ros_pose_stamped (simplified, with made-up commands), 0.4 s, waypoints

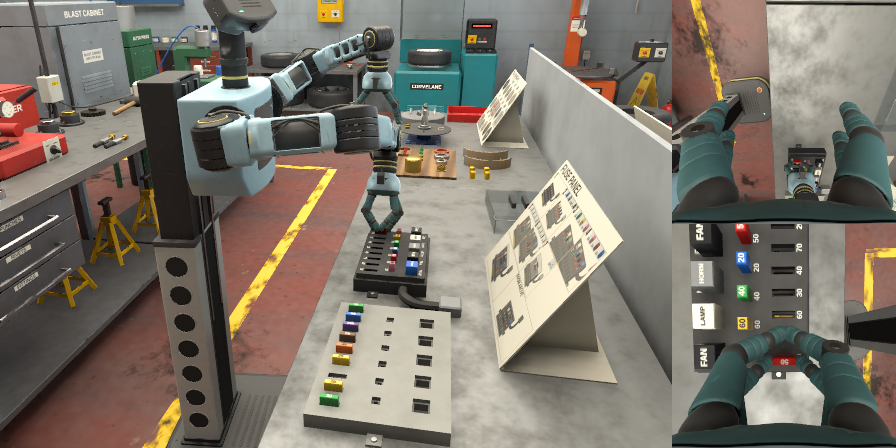R 400 -27 930, -5 -42 -91, -99 11 0, 0, tips 19 -4 129, 19 6 131, -19 19 130, -19 -19 130. L 380 310 1129, 0 0 -100, 99 -11 0, 112, tips 19 66 131, 19 -66 131, -19 -66 131, -19 66 131. Base. Camera 396 -1248 1473, -8 91 -40, 100 8 -1
right_pose: {position: {x: 0.3998, y: -0.0274, z: 0.9304}, orientation: {x: 0.652, y: -0.726, z: 0.144, w: 0.163}}
right_gripper: {position: 0.0000}
right_thumb: {thumb_x: 0.0186, thumb_y: -0.0035, thumb_z: 0.1294}
right_index: {index_x: 0.0186, index_y: 0.0055, index_z: 0.1305}
right_middle: {middle_x: -0.0186, middle_y: 0.0193, middle_z: 0.1302}
right_ring: {ring_x: -0.0186, ring_y: -0.0190, ring_z: 0.1301}
left_pose: {position: {x: 0.3804, y: 0.3100, z: 1.1288}, orientation: {x: -0.745, y: -0.667, z: 0.001, w: 0.002}}
left_gripper: {position: 0.1117}
left_thumb: {thumb_x: 0.0186, thumb_y: 0.0661, thumb_z: 0.1310}
left_index: {index_x: 0.0186, index_y: -0.0661, index_z: 0.1310}
left_middle: {middle_x: -0.0186, middle_y: -0.0661, middle_z: 0.1310}
left_ring: {ring_x: -0.0186, ring_y: 0.0661, ring_z: 0.1310}
base: {forward: 0.0000, left: 0.0000, turn_left: 0.000}

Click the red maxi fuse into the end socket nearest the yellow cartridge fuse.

right_pose: {position: {x: 0.3995, y: -0.0287, z: 0.9273}, orientation: {x: 0.653, y: -0.726, z: 0.144, w: 0.164}}
right_thumb: {thumb_x: 0.0186, thumb_y: 0.0215, thumb_z: 0.1124}
right_index: {index_x: 0.0186, index_y: -0.0325, index_z: 0.0985}
right_middle: {middle_x: -0.0186, middle_y: -0.0209, middle_z: 0.1045}
right_ring: {ring_x: -0.0186, ring_y: 0.0209, ring_z: 0.1052}
left_pose: {position: {x: 0.3812, y: 0.3098, z: 1.1285}, orientation: {x: -0.745, y: -0.667, z: 0.001, w: 0.002}}
base: {forward: 0.0000, left: 0.0001, turn_left: 0.000}
